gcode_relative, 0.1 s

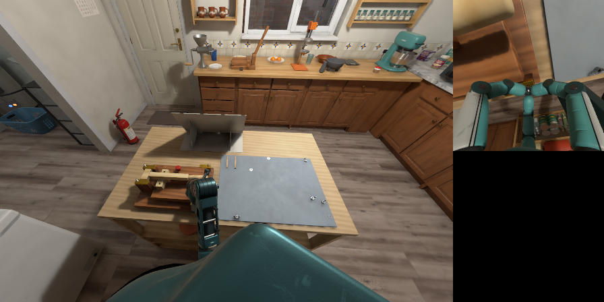R 329 -239 77, 0 0 -100, -97 26 0, 12, tips 0 -15 137, 12 7 137, -12 7 137. Base. Head -56 48. Camera 74 -66 749, 37 -55 -74, -83 -56 0

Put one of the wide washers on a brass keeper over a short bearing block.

G91 G1 X0.0 Y0.1 Z-3.1 A0.0 B0.0 C0.0 S0.0
